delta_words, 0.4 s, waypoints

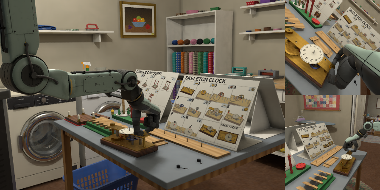R 1 341 1103, 0 100 0, 66 0 75, 7, tips 22 37 128, 24 72 129, 8 54 76, -14 52 67. Base. Camera 415, 0 16 99, 100 3 0

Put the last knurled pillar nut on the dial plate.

R left 1 down 2 near 2 cw 21 close 7t501507498i501493497m500500500r500500500 B500500500
